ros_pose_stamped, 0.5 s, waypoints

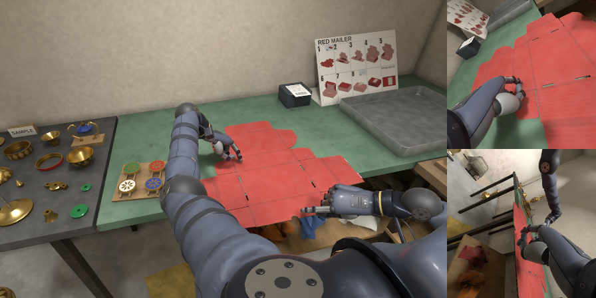R 397 -68 856, 57 15 -81, 23 92 33, 0, tips 33 78 94, 29 110 121, 5 40 64, -10 38 58, -22 37 55. L 656 168 866, -16 5 -99, -30 95 9, 0, tips 33 -78 95, 29 -110 122, 5 -41 64, -10 -38 59, -22 -37 54. Base. Camera 11 282 1444, 77 -14 -62, -22 -98 -4
right_pose: {position: {x: 0.3970, y: -0.0676, z: 0.8557}, orientation: {x: 0.160, y: 0.937, z: 0.129, w: 0.282}}
right_gripper: {position: 0.0000}
right_thumb: {thumb_x: 0.0330, thumb_y: 0.0780, thumb_z: 0.0943}
right_index: {index_x: 0.0287, index_y: 0.1098, index_z: 0.1214}
right_middle: {middle_x: 0.0052, middle_y: 0.0402, middle_z: 0.0639}
right_ring: {ring_x: -0.0097, ring_y: 0.0377, ring_z: 0.0584}
right_little: {little_x: -0.0223, little_y: 0.0373, little_z: 0.0546}
left_pose: {position: {x: 0.6565, y: 0.1677, z: 0.8660}, orientation: {x: 0.157, y: -0.984, z: -0.036, w: 0.076}}
left_gripper: {position: 0.0000}
left_thumb: {thumb_x: 0.0327, thumb_y: -0.0779, thumb_z: 0.0948}
left_index: {index_x: 0.0288, index_y: -0.1100, index_z: 0.1218}
left_middle: {middle_x: 0.0052, middle_y: -0.0406, middle_z: 0.0637}
left_ring: {ring_x: -0.0098, ring_y: -0.0376, ring_z: 0.0586}
left_little: {little_x: -0.0220, little_y: -0.0371, little_z: 0.0544}
base: {forward: 0.0000, left: 0.0000, turn_left: 0.000}

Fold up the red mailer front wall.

right_pose: {position: {x: 0.3861, y: -0.0210, z: 0.8206}, orientation: {x: 0.156, y: 0.940, z: 0.046, w: 0.301}}
right_thumb: {thumb_x: 0.0331, thumb_y: 0.0772, thumb_z: 0.0946}
right_index: {index_x: 0.0286, index_y: 0.1099, index_z: 0.1214}
right_middle: {middle_x: 0.0052, middle_y: 0.0406, middle_z: 0.0636}
right_ring: {ring_x: -0.0097, ring_y: 0.0377, ring_z: 0.0583}
right_little: {little_x: -0.0222, little_y: 0.0373, little_z: 0.0545}
left_pose: {position: {x: 0.6587, y: 0.1668, z: 0.8453}, orientation: {x: 0.149, y: -0.985, z: -0.037, w: 0.074}}
left_thumb: {thumb_x: 0.0327, thumb_y: -0.0772, thumb_z: 0.0954}
left_index: {index_x: 0.0288, index_y: -0.1111, index_z: 0.1208}
left_middle: {middle_x: 0.0052, middle_y: -0.0406, middle_z: 0.0636}
left_ring: {ring_x: -0.0099, ring_y: -0.0377, ring_z: 0.0585}
left_little: {little_x: -0.0218, little_y: -0.0371, little_z: 0.0544}
base: {forward: -0.0002, left: 0.0000, turn_left: 0.000}
